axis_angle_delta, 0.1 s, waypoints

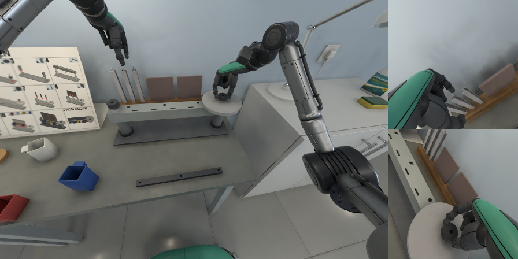R 614 -183 159, 0 -1 -100, 83 56 -1, 5, tips -3 33 124, 32 61 126, 7 45 74, -10 41 65, -22 39 59. L 733 158 247, 0 0 -100, -100 -1 0, 31, tips 15 -15 124, 15 -78 125, 6 -43 74, -10 -40 66, -21 -39 60. Base. Head -8 30. Camera 216 -12 415, 67 -12 -73, -13 -99 4

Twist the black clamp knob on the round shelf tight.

right position: 0.0 0.0 0.0; gripper: 0.0; thumb: 0.9 0.2 0.1; index: -0.5 -0.4 -0.1; middle: 0.0 0.0 0.0; ring: 0.0 0.0 0.0; little: 0.1 0.0 -0.2
left position: 0.1 0.0 0.0; rotation: -0.44 -0.72 -0.54 0.5; gripper: 3.2; thumb: 0.0 0.1 0.0; index: 0.0 0.0 0.0; middle: 0.0 0.0 0.0; ring: 0.0 0.0 0.0; little: 0.0 0.0 0.0
base: 0.0 0.0 0.0
